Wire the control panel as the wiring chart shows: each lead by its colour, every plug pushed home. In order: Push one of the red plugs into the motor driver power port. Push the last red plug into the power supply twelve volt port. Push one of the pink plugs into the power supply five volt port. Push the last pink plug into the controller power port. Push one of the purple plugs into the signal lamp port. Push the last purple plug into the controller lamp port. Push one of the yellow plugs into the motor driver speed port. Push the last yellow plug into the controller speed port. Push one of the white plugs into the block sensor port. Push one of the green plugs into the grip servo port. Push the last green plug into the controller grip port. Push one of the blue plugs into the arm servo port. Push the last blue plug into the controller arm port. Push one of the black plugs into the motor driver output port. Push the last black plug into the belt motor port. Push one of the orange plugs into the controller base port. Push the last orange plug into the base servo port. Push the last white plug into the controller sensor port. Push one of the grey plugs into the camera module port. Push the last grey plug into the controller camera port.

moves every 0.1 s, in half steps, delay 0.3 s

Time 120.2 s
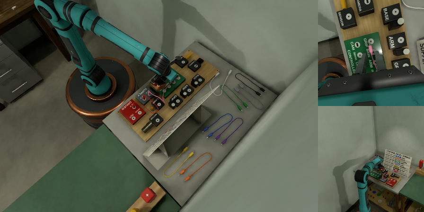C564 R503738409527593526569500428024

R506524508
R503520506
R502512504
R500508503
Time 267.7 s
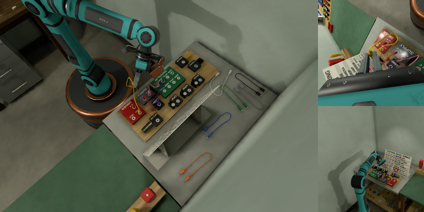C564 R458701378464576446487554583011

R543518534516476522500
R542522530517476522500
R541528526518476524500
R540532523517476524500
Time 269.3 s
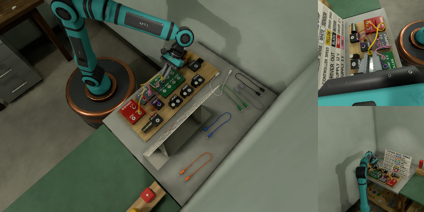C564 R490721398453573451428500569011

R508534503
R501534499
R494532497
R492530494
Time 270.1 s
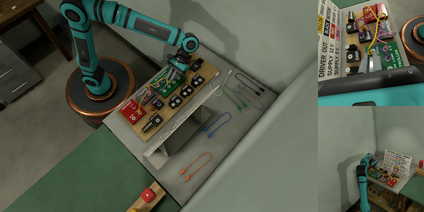C564 R496733400453573451428499569011

R483506488
R482504490
R483502491
R485500492
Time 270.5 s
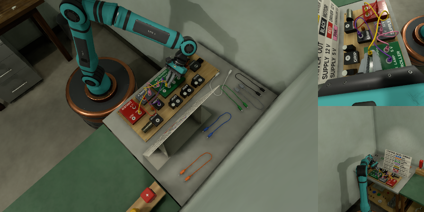C564 R494737398453573451427499569011

R489498494
R492498497
hold
hold
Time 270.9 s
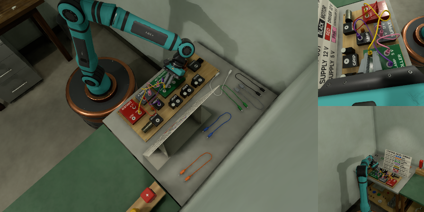C564 R491738396453573451427499569011

hold
R497502500
R497506500499500501500
R497508500
R497508500497500500500
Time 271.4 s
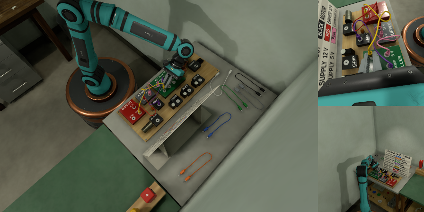C564 R491739396453573451427499569011

R497506500497500500500
R499506501
R500506500499500501500
R499506501
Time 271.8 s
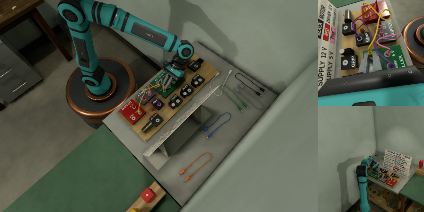C564 R490740396453573450427499569011

R497504500
R497504500
hold
R497504500
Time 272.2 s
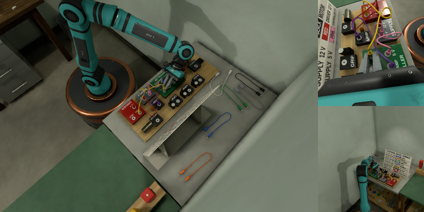C564 R491742396452572450427500569011

hold
hold
hold
hold
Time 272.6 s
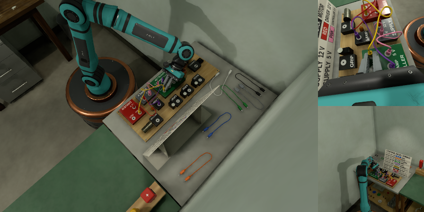C564 R490743396452572449427500569011

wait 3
R499500501
R499502501
R499504501
R497504500
R497506500
R497506500
R497506500
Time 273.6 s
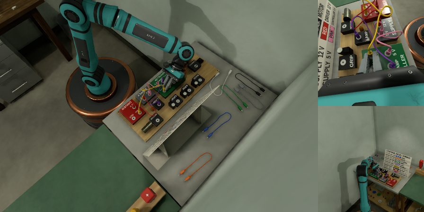C564 R491743396452571449427500569011

R497506500
R497506500
R497508500
R497510500
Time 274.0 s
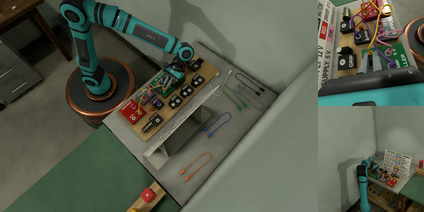C564 R491744396452571449427500569011

R497510500
R497510500
R497508500
hold
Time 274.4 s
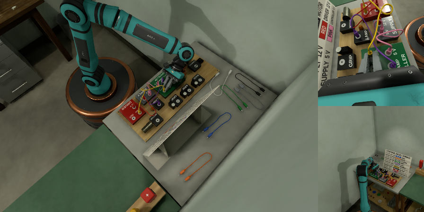C564 R491745396452571449427500569011

hold
hold
hold
hold
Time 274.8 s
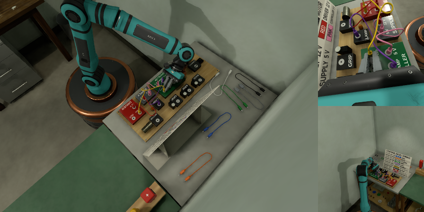C564 R491746396451571449427500569011

hold
hold
R497504500
R497502500
R497500500
R497498500
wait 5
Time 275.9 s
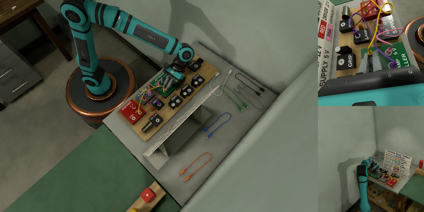C564 R491746396452571449427500569011

hold
hold
R497496500
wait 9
R497498500499500499514
R497498500499500499508
hold
hold
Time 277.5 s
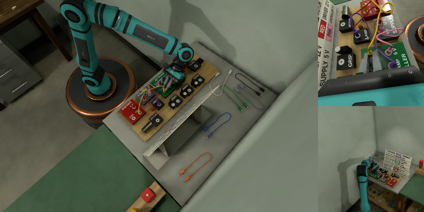C564 R491746396452572450427500569011

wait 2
R500492503
R501486504
R505476509
R507468510
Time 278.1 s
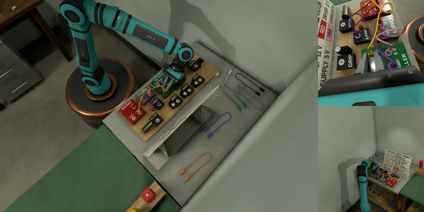C564 R490746396452572449427500569019

R510462513
R510460513
R511460514
R508462514
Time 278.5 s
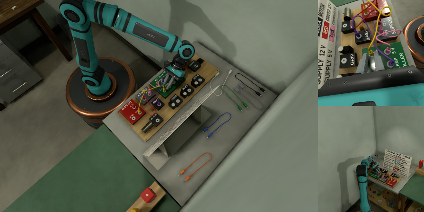C564 R492742397453572449427501569019

R508468512
R503478509
hold
R499494501
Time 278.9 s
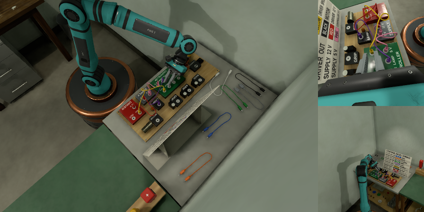C564 R494736399453572449427501569019

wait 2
R500492503
R503486503501500501500
R508476506504500499500
R513470507509500497500
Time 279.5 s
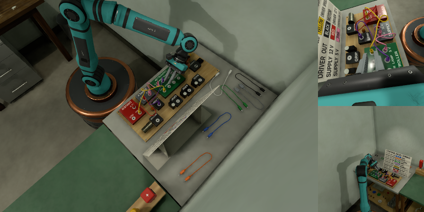C564 R495733400452572449427500569019

R518460513514500495500
R525456518521498494500
R538458522527498491500
R549464523531498490500
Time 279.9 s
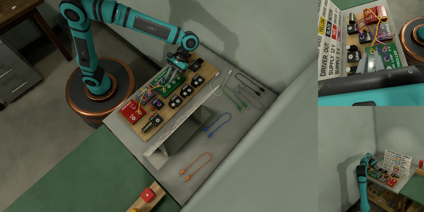C564 R496731401453573450427499569019

R561476522533498489500
R570486523535498487500
R575494524535498485500
R579498524534498484500
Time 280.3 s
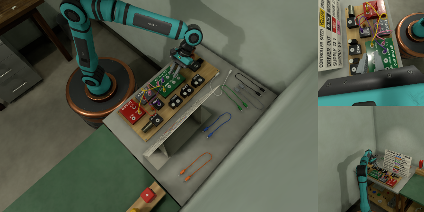C564 R502723404456581461426493567019

R582500525534498481500
R581502526533500480500
R583500526532500479500
R584500525531500478500
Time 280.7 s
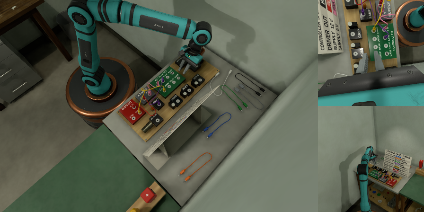C564 R517721409465592481424484563019

R585500525531498478500
R585502523530500477500
R584504523529500476500
R581510521529502475500
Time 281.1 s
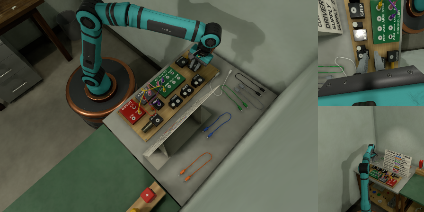C564 R532722413477597500422481560019

R579514518528502473500
R578520514530502472500
R577524513529502471500
R576528509526504471500
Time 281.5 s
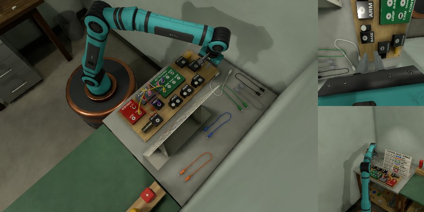C564 R548723417490598518419482556019

R575528508524504470500
R574528507524506470500
R572528508524506470500
R570528509524508470500
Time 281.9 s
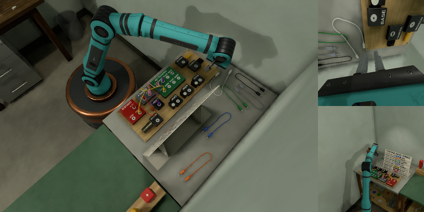C564 R563728420507593535417486554019

R563530512522508471500
R554532512518508473500
R541532514514506478500
R532530514510504483500
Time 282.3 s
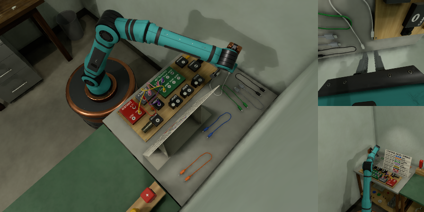C564 R576733421524584548417493555019

R521528512
R514524512504502495500
R507514510
R502508506
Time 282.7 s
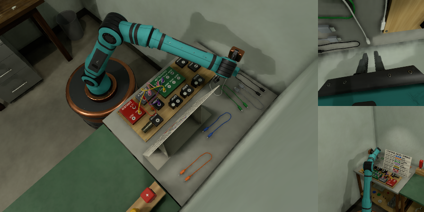C564 R584738423536576554418498558019

R500502503
hold
hold
R498496501
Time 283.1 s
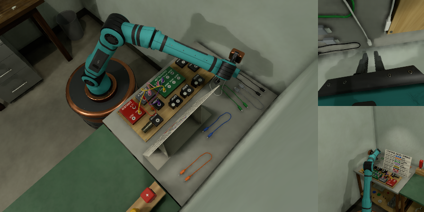C564 R587743425539573556419499558019

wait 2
R500502503
R501510504499498498500
R504524509499494498500
R507534513497492500500
R509538513498492501500
